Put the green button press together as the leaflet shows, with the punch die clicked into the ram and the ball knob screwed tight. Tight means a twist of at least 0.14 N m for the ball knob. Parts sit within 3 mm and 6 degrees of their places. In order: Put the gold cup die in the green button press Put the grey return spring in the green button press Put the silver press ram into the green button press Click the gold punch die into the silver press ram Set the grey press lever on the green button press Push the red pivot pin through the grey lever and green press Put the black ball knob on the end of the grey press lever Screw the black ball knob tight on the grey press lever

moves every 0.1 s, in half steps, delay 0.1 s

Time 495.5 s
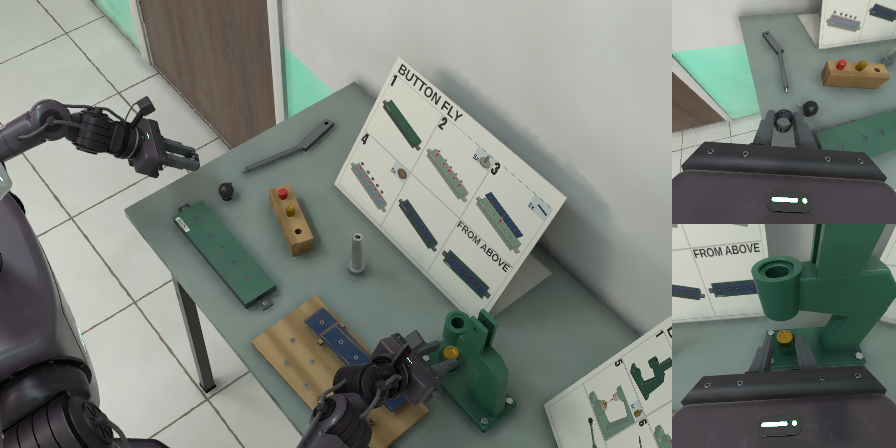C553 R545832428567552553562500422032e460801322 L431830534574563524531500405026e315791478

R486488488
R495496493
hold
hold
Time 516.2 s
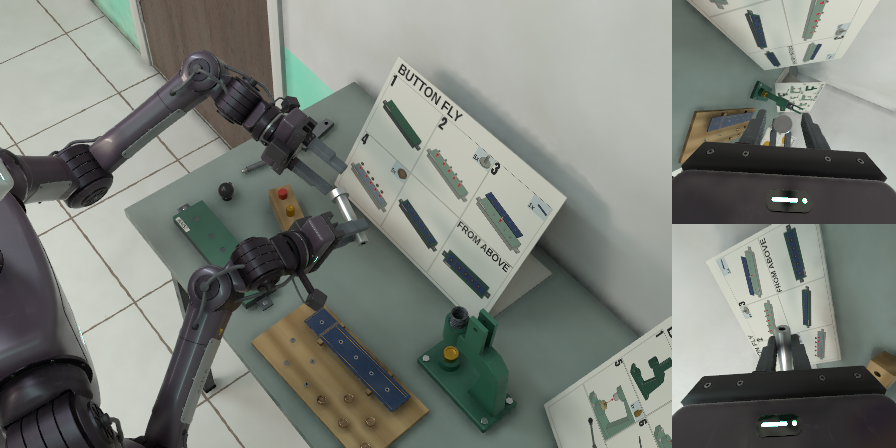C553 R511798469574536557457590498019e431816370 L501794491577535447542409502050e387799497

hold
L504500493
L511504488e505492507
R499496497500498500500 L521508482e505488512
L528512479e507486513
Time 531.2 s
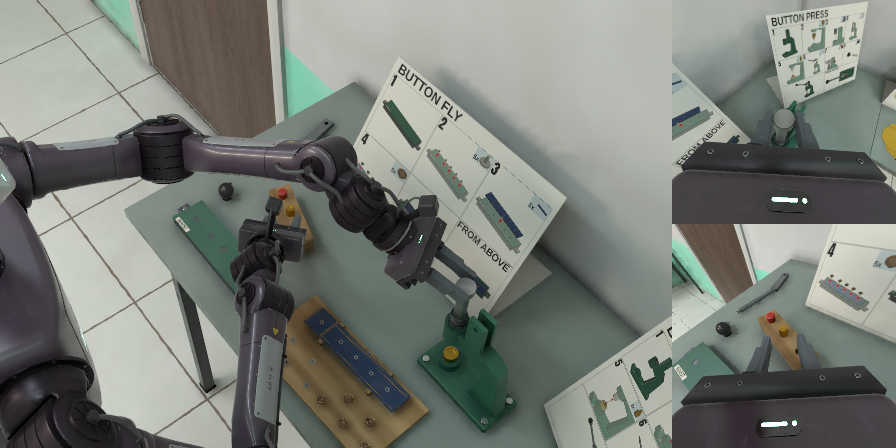C553 R477828497517551584598501480036e468800361 L550783430577556470463500407031e431765483

L496508500e498512495
L497508501
L497508498
L497504498
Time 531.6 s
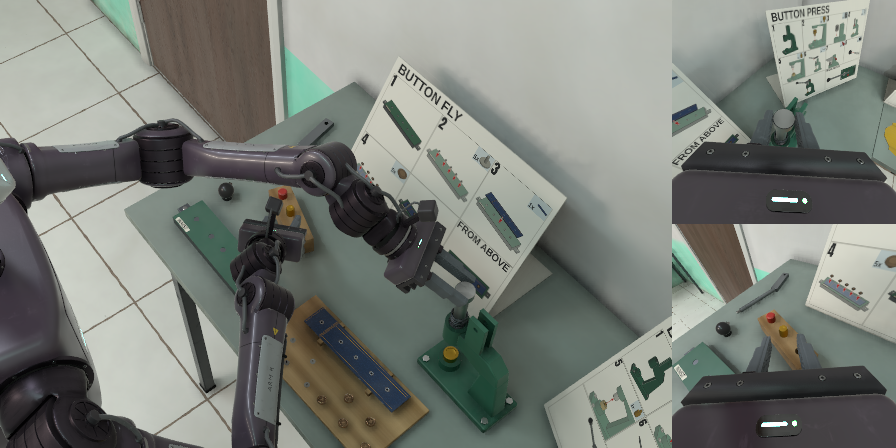C553 R477828497517551584598501480036e468800361 L550786430577557470463500407031e430767482

L496502500
hold
hold
hold
L498502499
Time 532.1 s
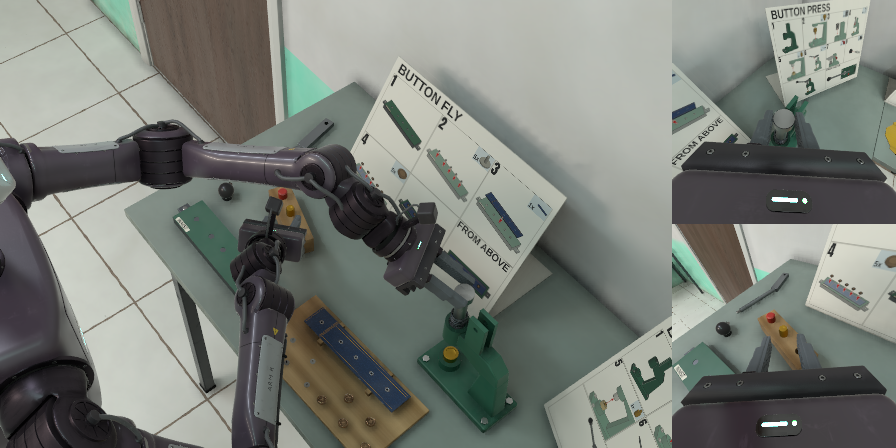C553 R477828497517551584598501480036e468800361 L550787430577556470463500407031e430768482

L498510499
L496522500
L496530500
L496534500
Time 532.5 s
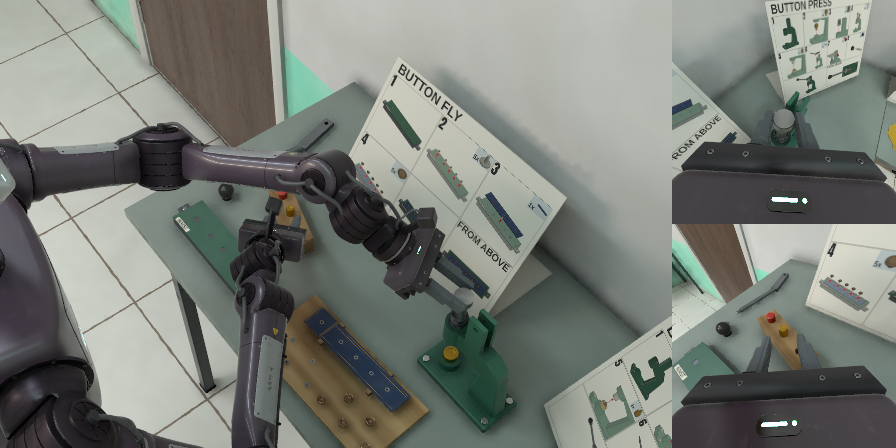C553 R477828497517551584598501480036e468800361 L550791430577557470463500407031e430769482

L496534500
L496526500
L496518500
L497510498
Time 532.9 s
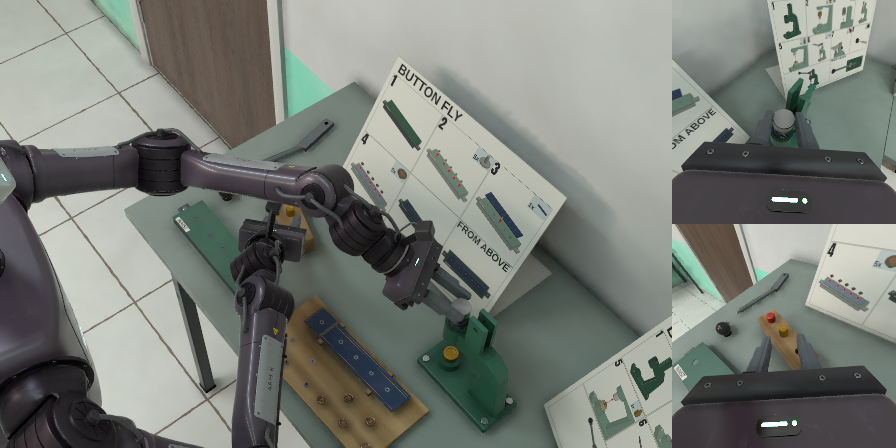C553 R477828497517551584598501480036e468800361 L550798430577556470464500407031e428772482

L498504499
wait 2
L496498500500500500515
L496498500500500500507
hold
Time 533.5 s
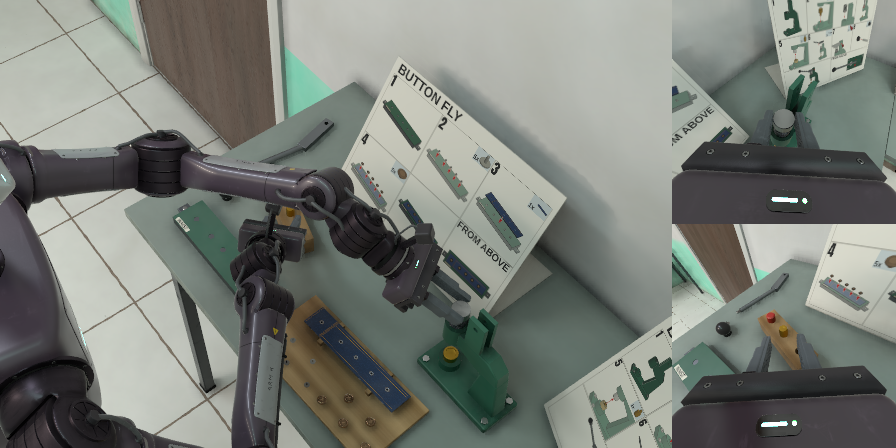C553 R477828497517551584598501480036e468800361 L550800430577557470463500407031e428772482

hold
hold
L498500499
hold
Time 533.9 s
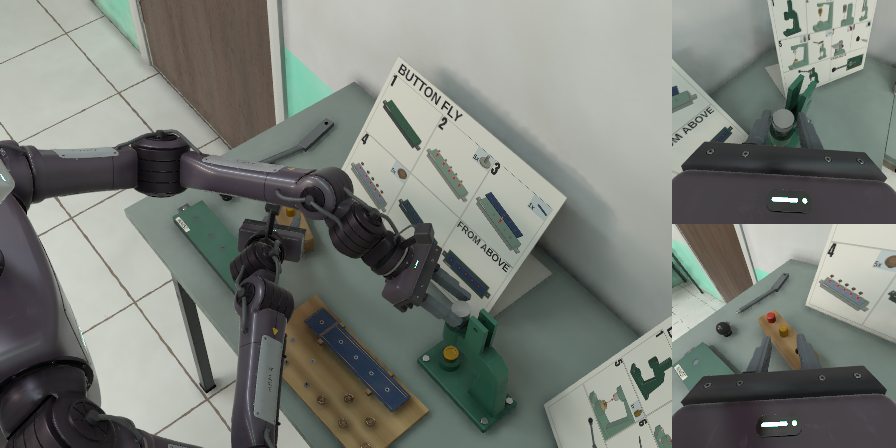C553 R477828497517551584598501480036e468800361 L550800430577556470463500407038e428773482

hold
L495496502
L489492503
L480486507
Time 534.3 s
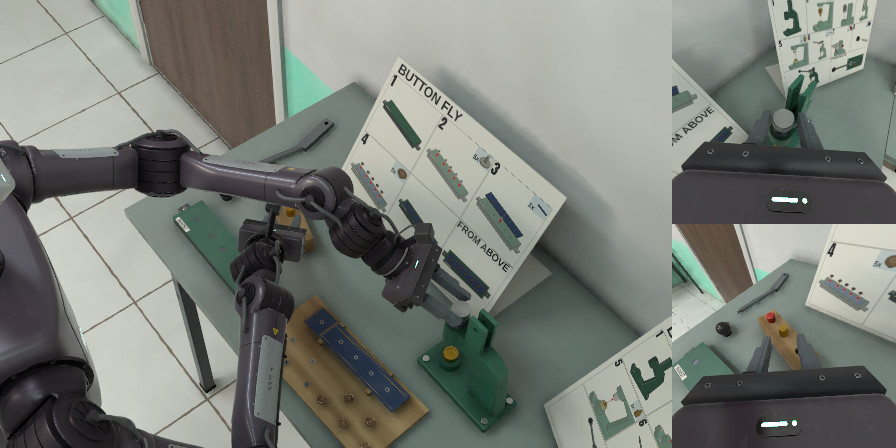C553 R477828497517551584598501480036e468800361 L550799430577556470463500407038e428773482

L466476511
L458470513
L458470513
L468478512
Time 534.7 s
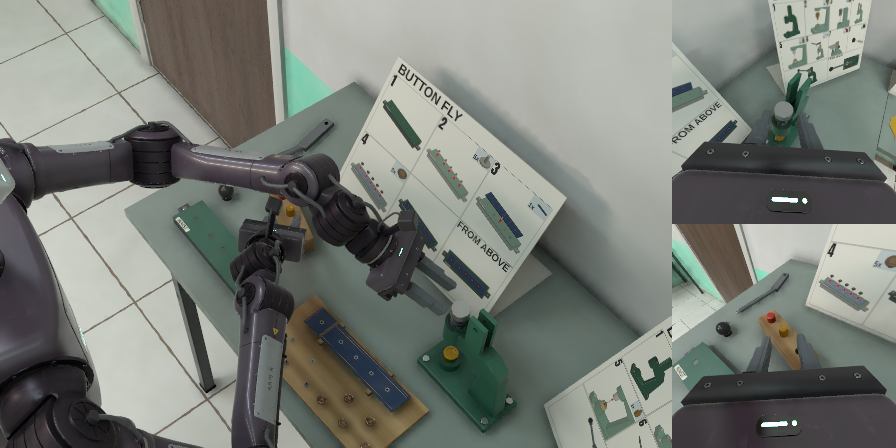C553 R477828497517551584598501480036e468800361 L543794433577556470463500407038e424773487

L483486506
L493494501
R498498499
hold
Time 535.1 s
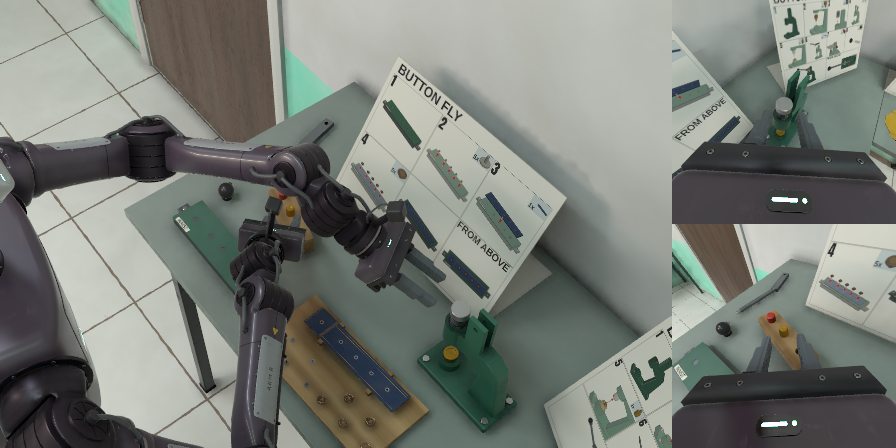C553 R477828497517551584598501480036e468800361 L540792434577557470463500407038e422774491

L497498498
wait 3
R499504506
R501508514498498499500
R503516527
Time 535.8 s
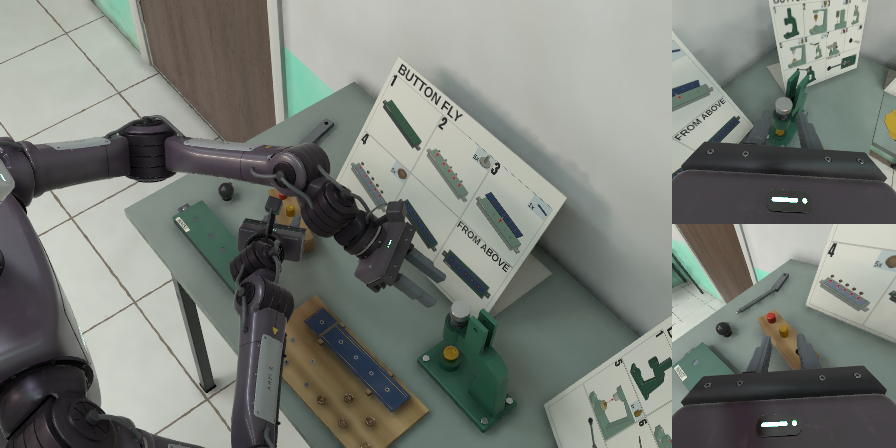C553 R477828498517551584598501480036e468800363 L540792434577557470463500407038e422774491

R506522538
R505522537
R504516530
R501510519
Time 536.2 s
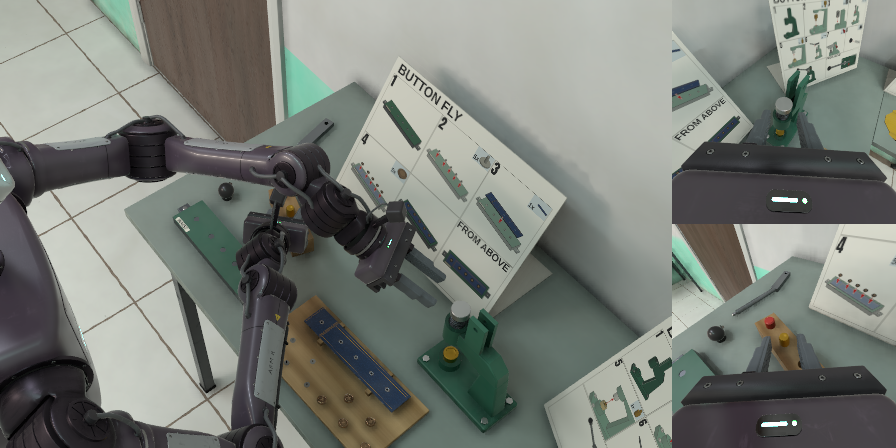C553 R478832505517552584598500481036e467799369 L540792434577557470463500407038e422774491

R500506509
R499502502
hold
hold
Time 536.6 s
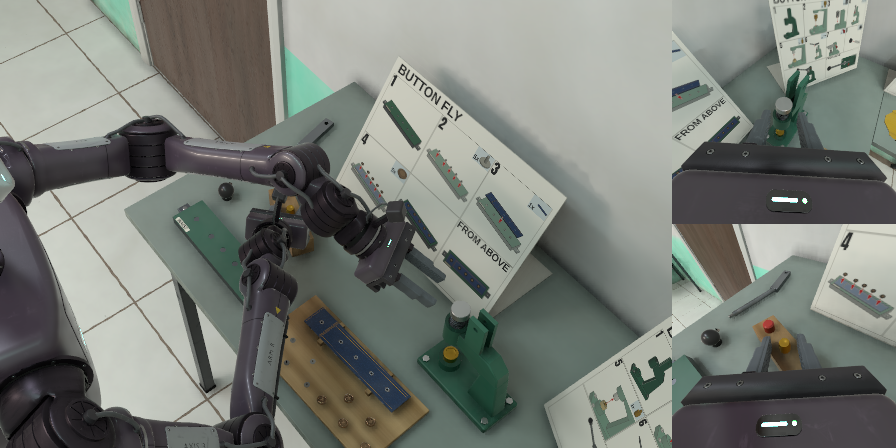C553 R479834508517552584598500480036e466799372 L539792434577556470463500407038e422774491

R498498499501502498464
hold
R498498499500500500500
hold
hold
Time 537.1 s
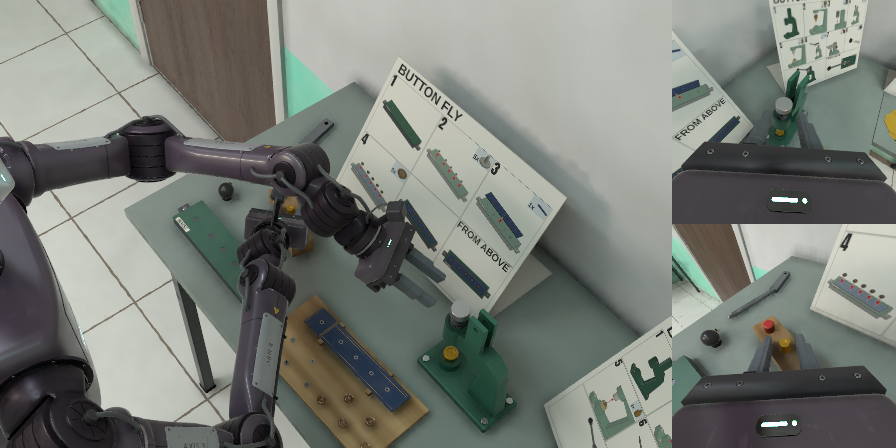C553 R479834508517551584598500480026e466799372 L539792434577556470463500407038e422774491

hold
R499494497
R499488497
R498474495
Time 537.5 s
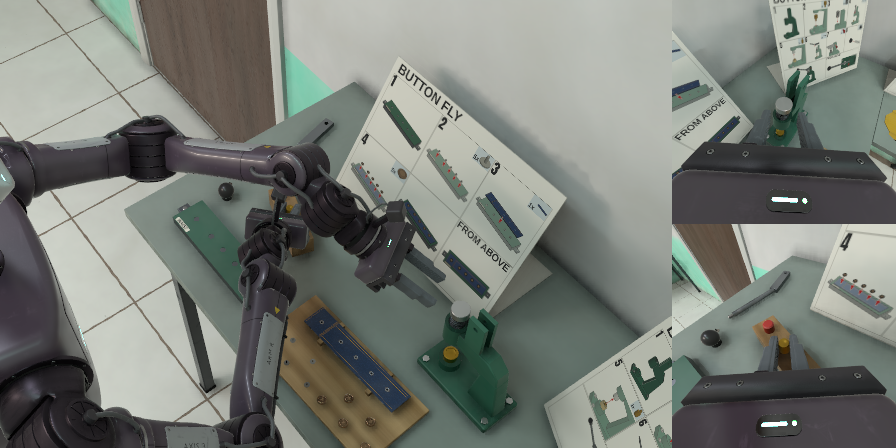C553 R479834508517552584598500480016e466799372 L540792434577557470463500407038e422774491

R498460492e504498497
R495452484
R493452476
R495460477
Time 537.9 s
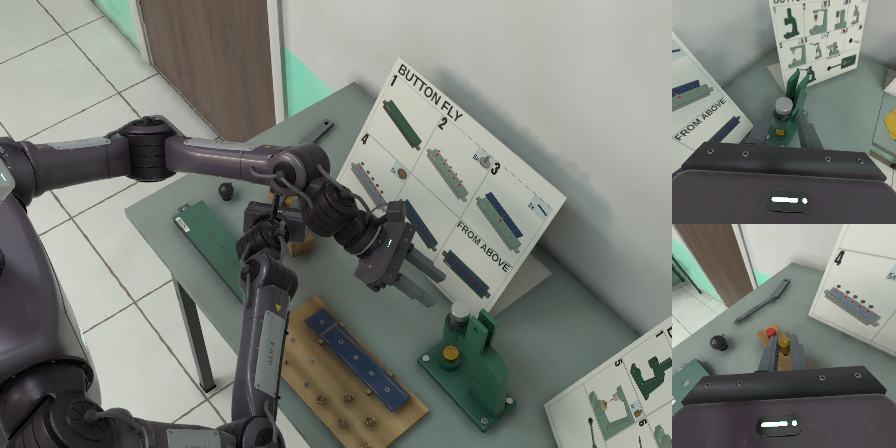C553 R478827506517552584598500480016e467798370 L539792434577556470463500407038e422774491

R497476485
R497488494
hold
hold
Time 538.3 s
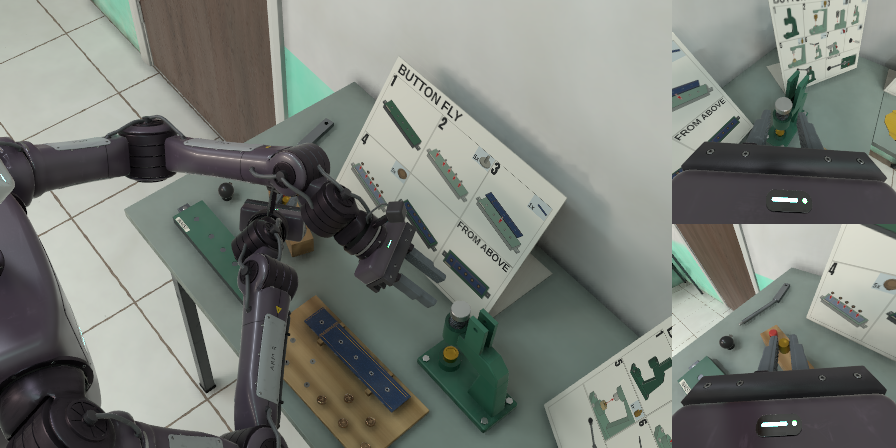C553 R478821503517552584598500480016e469798367 L540792434577557470463500407038e422774491

hold
R494498483 L493500501497506498500
R489496466 L487500507494512494486
R481494444 L478502515489522487500
